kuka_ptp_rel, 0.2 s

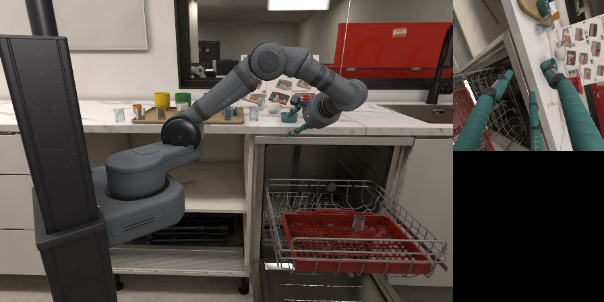R joints -15 51 43 77 22 109 -84, 652 20 720, 29 83 -48, -10 53 85, 71. Torso joints 591. Base. Camera -113 -624 958, 55 77 -33, 81 -58 0

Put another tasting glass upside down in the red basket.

PTP_REL {A1 2.34, A2 -6.82, A3 1.41, A4 -0.89, A5 -2.26, A6 11.91, A7 -1.84}
GRIP(71.7)
